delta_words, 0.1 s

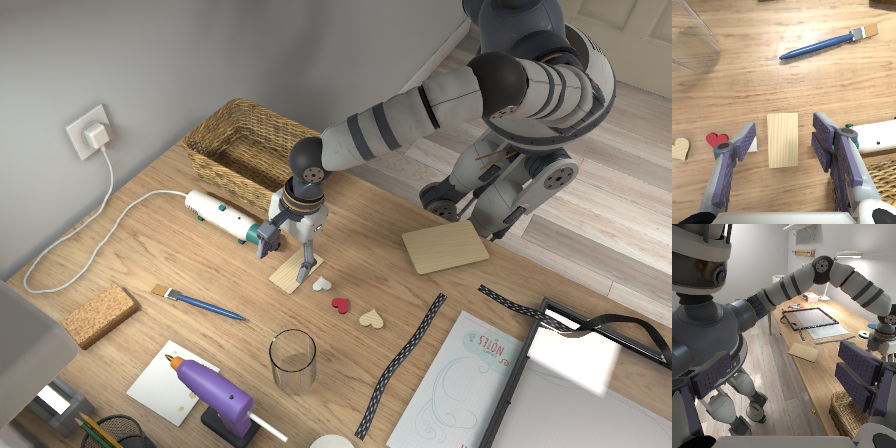R 77 497 972, 62 34 -71, -75 -1 -66, 120. L -72 783 539, -22 97 -10, -76 -11 64, 71. Camera 858, 2 78 62, 100 -2 0

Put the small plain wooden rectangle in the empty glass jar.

R right 0 L left 1 down 3 tipright 1
